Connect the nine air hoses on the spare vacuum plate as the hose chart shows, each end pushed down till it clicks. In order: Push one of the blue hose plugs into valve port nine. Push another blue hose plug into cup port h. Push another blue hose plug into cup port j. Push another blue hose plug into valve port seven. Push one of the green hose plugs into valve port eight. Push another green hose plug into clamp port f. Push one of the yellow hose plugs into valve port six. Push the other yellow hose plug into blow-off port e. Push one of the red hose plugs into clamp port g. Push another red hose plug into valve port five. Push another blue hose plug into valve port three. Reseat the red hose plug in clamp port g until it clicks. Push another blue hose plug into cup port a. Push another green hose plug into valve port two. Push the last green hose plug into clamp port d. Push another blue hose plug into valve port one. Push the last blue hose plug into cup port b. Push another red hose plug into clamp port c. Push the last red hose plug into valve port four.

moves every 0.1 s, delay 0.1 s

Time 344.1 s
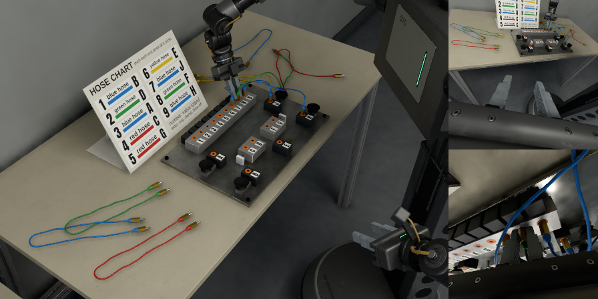C542 R516796646532587462576500565013e546697676 L577728441456550575586500551040e672693405

R500498500500500500510
R500498500500500500509
hold
hold
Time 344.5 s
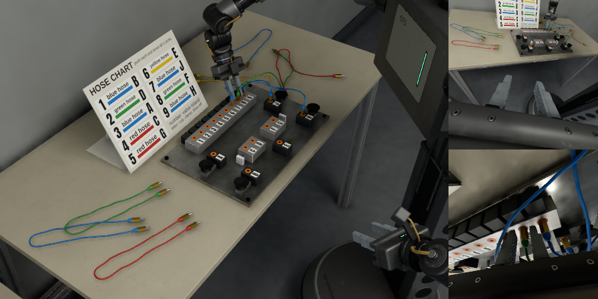C542 R516795646532587462576500565023e546697676 L577728441456550575586500551040e672693405

R499498502
R498493504
R495484507
R493473509
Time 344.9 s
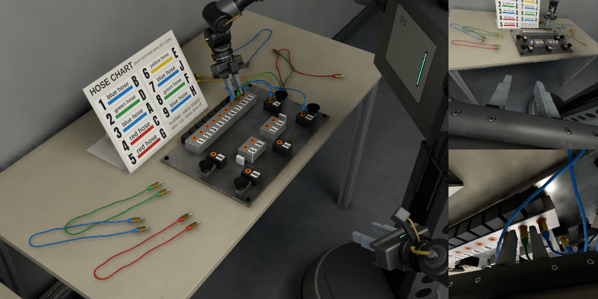C542 R515793647532587462576500565022e546696676 L577728441456550575586500551040e672693405

R492463509
R493456508
R496454505
R498456503
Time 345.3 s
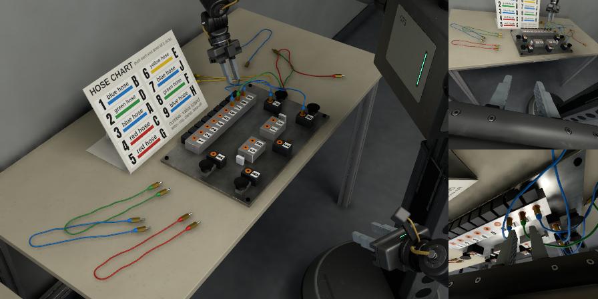C542 R512778651531587462576501565022e546688678 L577728441456550575586500551040e672693405

R500464501
R500474500
R500485499e501488499
R500493500
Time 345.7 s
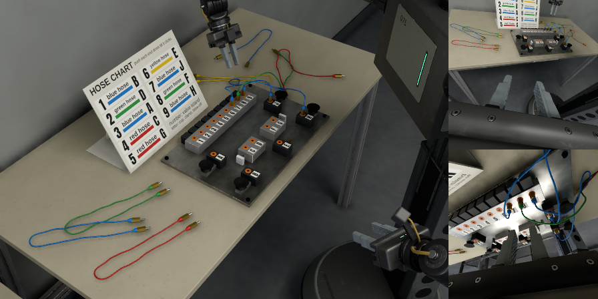C542 R512765651531587462576500565022e548679680 L577728441456550575586500551040e672693405

hold
hold
hold
R506501508503500502518
R512502518507500506500
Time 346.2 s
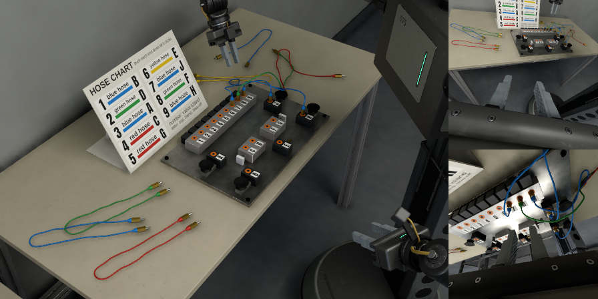C542 R512764651532587462576500565022e548677680 L577728441456550575586500551040e672693405

R521502534514501512500
R529502547519501516500
R536501557523501520500
R538501561525501521500
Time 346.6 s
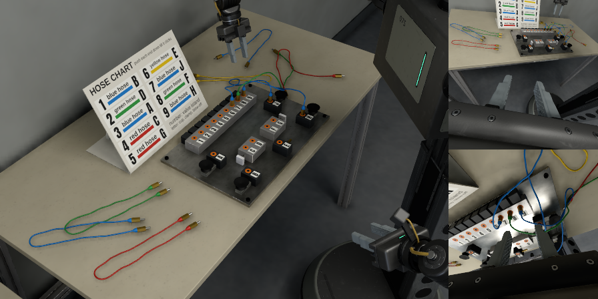C542 R519765663519596478577500564040e561675694 L577728441456550575586500551040e672693405

R538503561526501522500
R537507561526501521500
R536515558525501520500
R534523556524501519500
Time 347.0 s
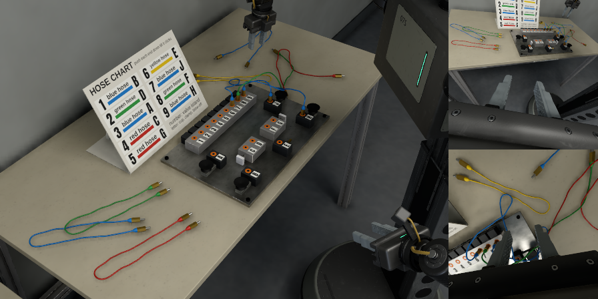C542 R534767687490599511578501563040e588680712 L577728441456550575586500551040e672693405

R531530551523500517500
R530533548521500516500e548509510
R525528540517500513500e539501506
R520520531514501510500e529500505
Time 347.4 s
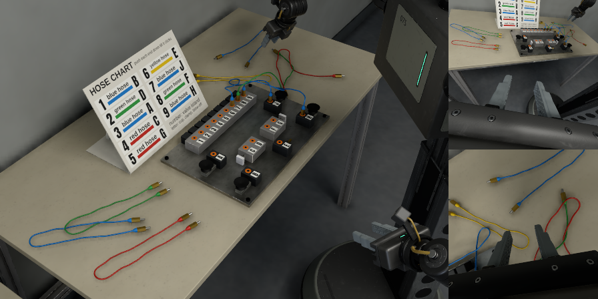C542 R546777707467586539578501563040e609687717 L577728441456550575586500551040e672693405

R515516523511500508500e520499503
R513515520509500507500e515500500
R513516521509500507500e503498500
R512515522509500507500e487499499
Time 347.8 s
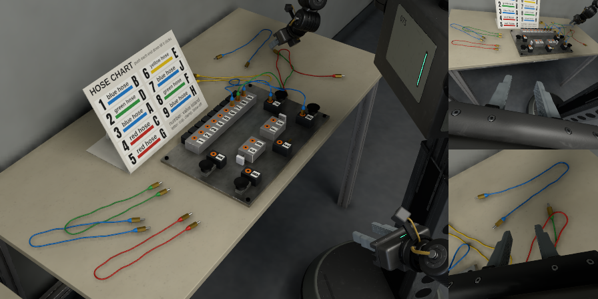C542 R553784717458574553578500562040e618687718 L577728441456550575586500551040e672693405

R513515522509500507500e472503497
R513515522510500507500
R513515521510499507500
R512515520509499507500
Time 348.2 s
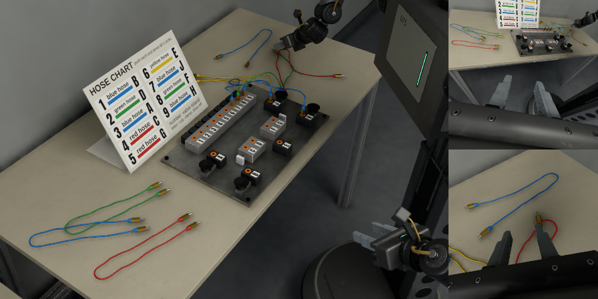C542 R558789725453564560579501561040e610688718 L577728441456550575586500551040e672693405

R511514518509499506500
R509511514507500505500
R506506508504500503500
hold
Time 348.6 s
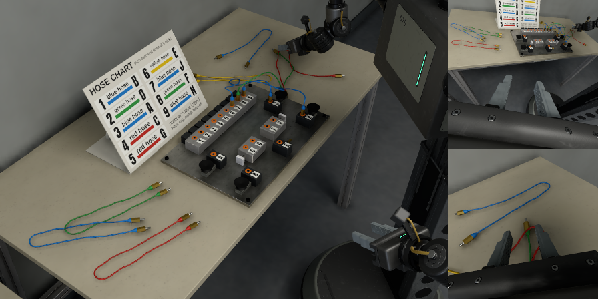C542 R563795733447552568579500562040e597699713 L577728441456550575586500551040e672693405

hold
hold
R496504503500500500488
R493509506500501500500
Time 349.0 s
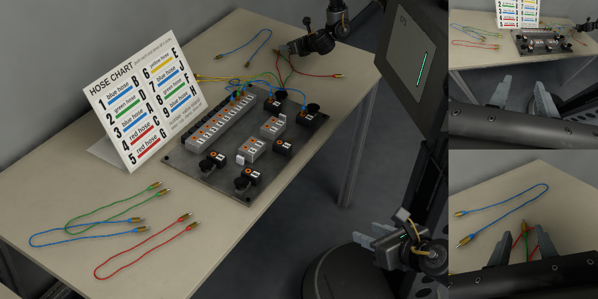C542 R564796733447550568579500562040e596701713 L577728441456550575586500551040e672693405

R490515510e501504499
R489519511500501500500e501508498
R493519509500501500500e501510498
R496515504
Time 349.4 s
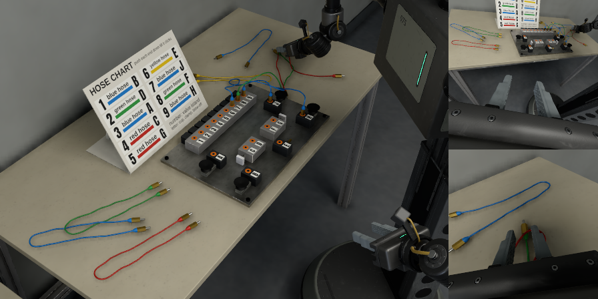C542 R561800736447550569579500561028e596703712 L577728441456550575586500551040e672693405

R499508501
hold
hold
R501500500
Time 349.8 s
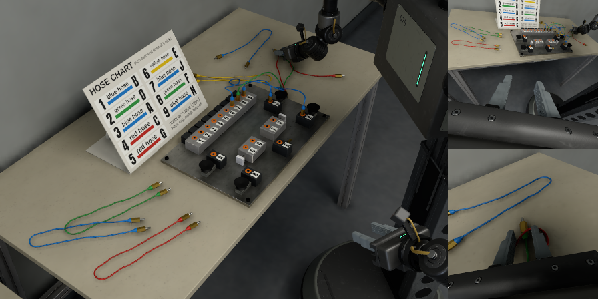C542 R559805738448550569580500560028e595705711 L577728441456550575586500551040e672693405

hold
R500501501
R498502502
R497502504
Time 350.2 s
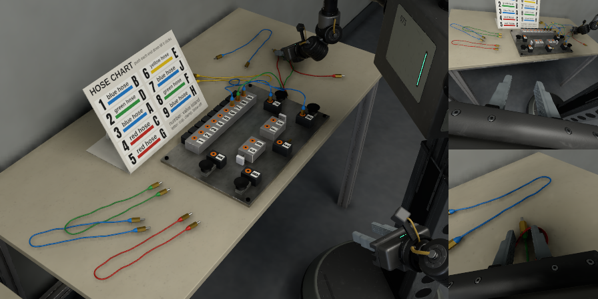C542 R560805738448550569580500560028e596705711 L577728441456550575586500551040e672693405

R497502504
R497503504e504501501
R497503504e505502501
R498503505e504501501
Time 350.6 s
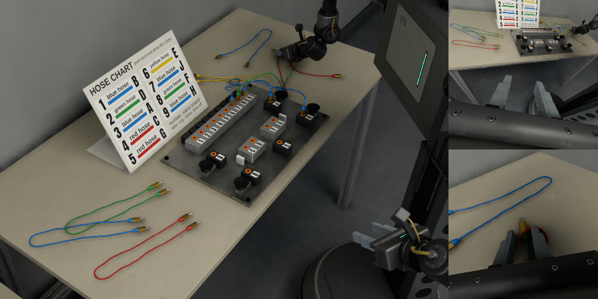C542 R558806739448550569580500560028e596706711 L577728441456550575586500551040e672693405

R497502504e501501500
R497503504e502502500
R497503504
R500500500
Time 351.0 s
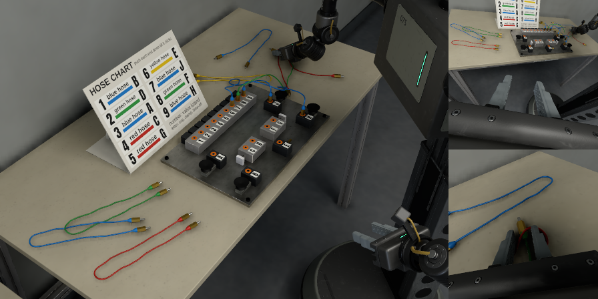C542 R557807741448550569580500560028e597706712 L577728441456550575586500551040e672693405

hold
hold
hold
hold
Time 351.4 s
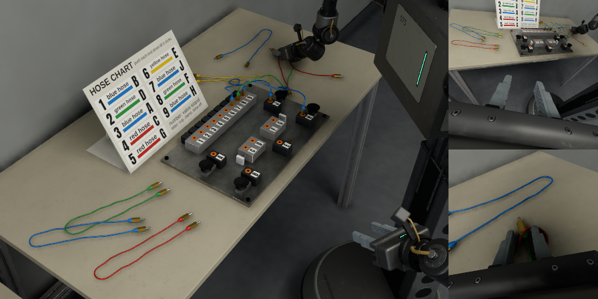C542 R557807741448550569580500560028e597706712 L577728441456550575586500551040e672693405

hold
R500501500500500500490
R500501500500500500490
R500500500500500500490
